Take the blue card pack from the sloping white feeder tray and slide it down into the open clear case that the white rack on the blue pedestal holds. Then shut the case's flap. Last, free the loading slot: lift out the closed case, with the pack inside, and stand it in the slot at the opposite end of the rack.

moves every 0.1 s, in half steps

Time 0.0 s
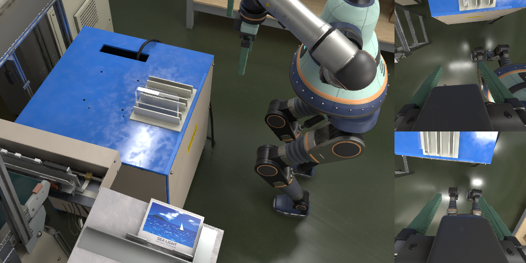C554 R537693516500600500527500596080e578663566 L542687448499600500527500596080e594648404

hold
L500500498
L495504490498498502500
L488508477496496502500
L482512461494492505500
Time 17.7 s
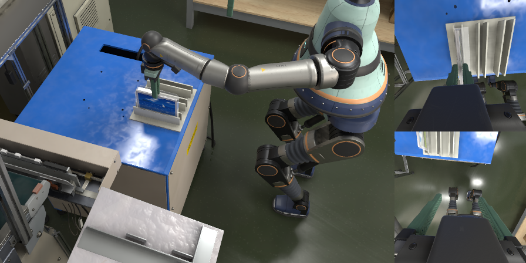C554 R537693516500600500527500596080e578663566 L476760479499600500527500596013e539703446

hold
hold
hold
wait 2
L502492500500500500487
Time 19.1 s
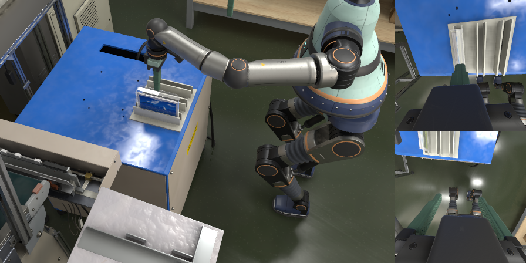C554 R537693516500600500527500596080e578663566 L477755482496599490527511596000e539700451

L508504525469500509500
L508510521469500509500
L506518520469500507500
L503524516469500507500
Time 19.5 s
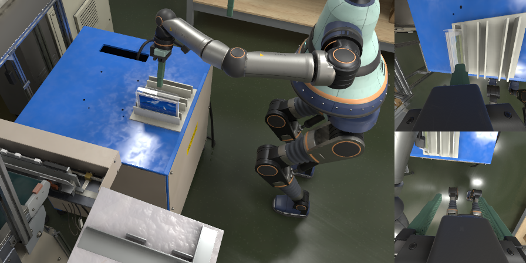C554 R537692516500600500527500596080e578663566 L479757488489593464525537589000e539701463

L501528512469500509500
L500526502475500508500
L498522496480500506500
L497520492486500503500
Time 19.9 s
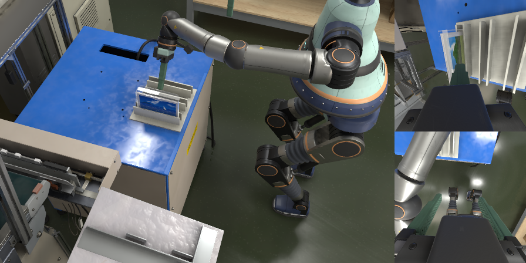C554 R537692516500600500527500596080e578663566 L479763489484583447522555580000e541705475

L497516490490500503500
L495512486
L495510486
L495506486
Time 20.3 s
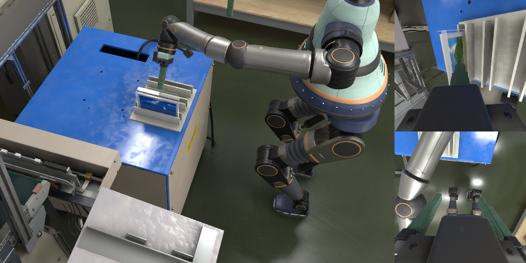C554 R537693516500600500527500596080e578663566 L478766486483581443521559578000e542707476

L497504490
L497502494
hold
hold
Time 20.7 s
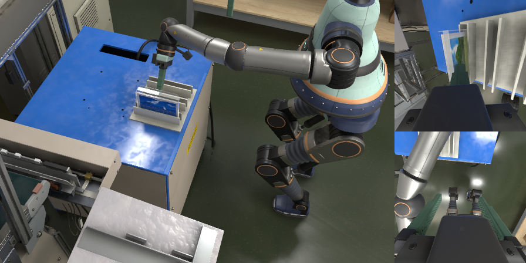C554 R537693516500600500527500596080e578663566 L477766485483581444522559578000e542707475

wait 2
L500496498
L502494498
L502492498502500500500
L500492500
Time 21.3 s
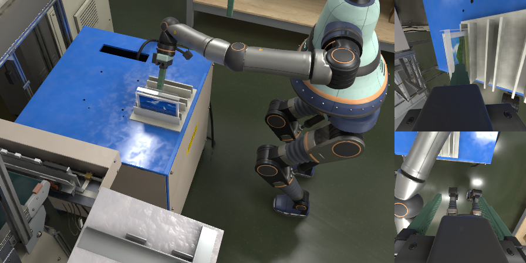C554 R537693516500600500527500596080e578663566 L478765485483581444522559578000e541706473

L500490500502500500500
L500490500504500500500
L500490496
L500490496504500498500
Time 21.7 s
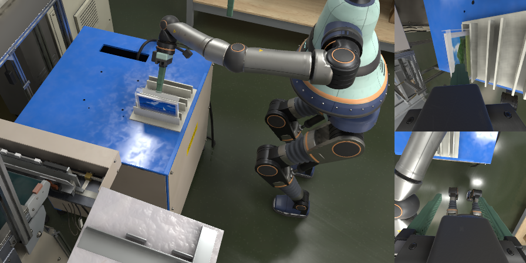C554 R537693516500600500527500596080e578663566 L478763484483582446522557579000e540705471

L500492498508500497500e495486484
L500492498512500497500
L500494496514500495500
L500494498518500494500
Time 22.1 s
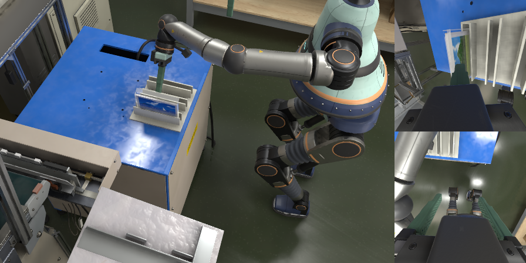C554 R537693516500600500527500596080e578663566 L477761484486587452523550584000e539702466

L500494498518500496500
L499494494518500496500
L497496494518500494500
L498498496514500495500
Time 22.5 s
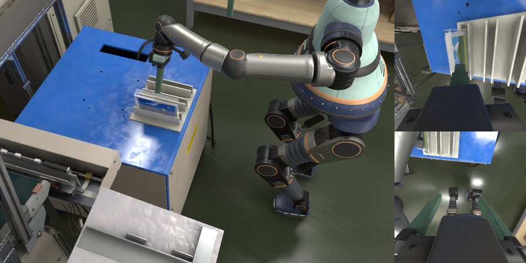C554 R537692516500600500527500596080e578663566 L477760483488592463525539589000e539701459

hold
L500502498502500500500
hold
L500500500
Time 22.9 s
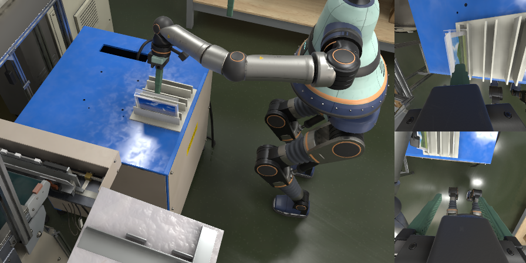C554 R537693516500600500527500596080e578663566 L477760482490594467525534591000e539701458

hold
hold
L500500498502500500500
L500498498504500500500
L500498496506500497500
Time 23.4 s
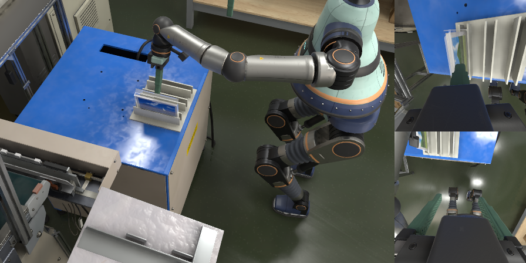C554 R537693516500600500527500596080e578663566 L477760482490594468525533591000e539701457

L499498494508500497500
L499498492508500497500
L497498490510500497500
L497498492510500497500
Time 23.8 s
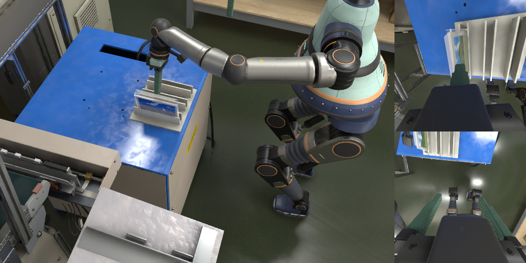C554 R537693516500600500527500596080e578663566 L477760481492596475526527593000e539701454

L499500494510500497500
L499500494510500497500
L497500494510500499500
L497498492510500497500
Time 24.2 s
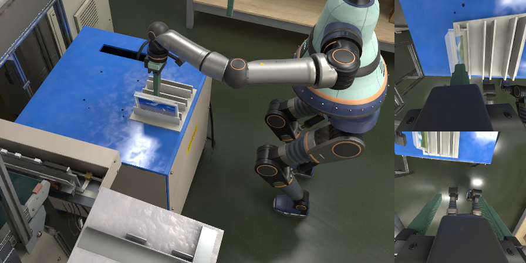C554 R537693516500600500527500596080e578663566 L476759479494598482526519595000e539702450

L497498494510500497500
L497498494512500497500
L499500494512500497500
L497498492512500497500
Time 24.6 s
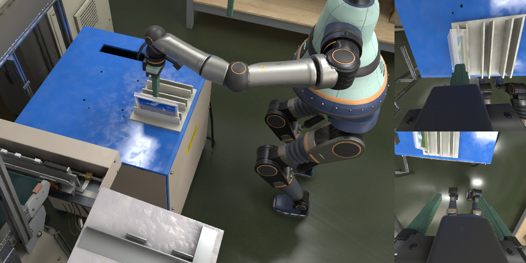C554 R537693516500600500527500596080e578663566 L476759478496599490527510596000e539702448

L497498494512500497500
L497500494512500497500
L497502494512500497500
L499502494514500497500
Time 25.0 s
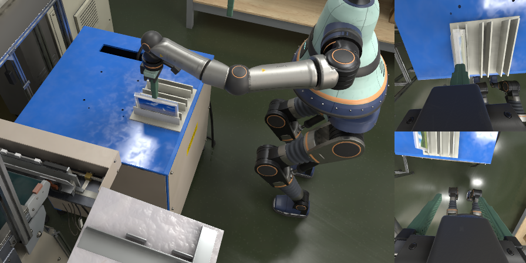C554 R537693516500600500527500596080e578663566 L475759477499600499527501596000e539702445

L499502494514500497500
L499500494512500497500
L498500496512500497500
L498502496510500497500
